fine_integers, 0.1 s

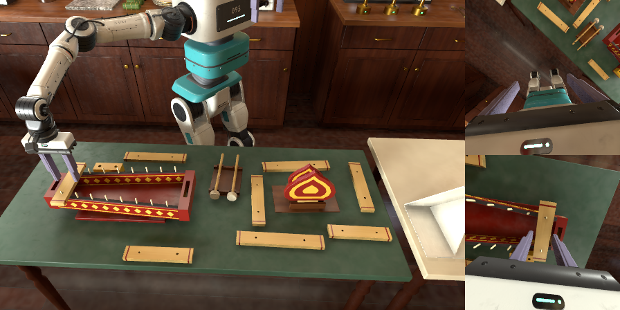R 150 -788 130, 0 0 -100, -75 -66 0, 51. L 305 -5 481, 0 0 -100, 0 -100 0, 128. Base. Camera 1018 -932 871, -51 53 -68, 72 69 0
15029,-78754,13047,-28607,12964,-39,5119,30523,-480,48090,31411,22,8,12800,0,0,0

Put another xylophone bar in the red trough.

14894,-78468,15747,-28719,12714,-39,5119,30523,-467,48082,31407,20,12,12800,20,0,1
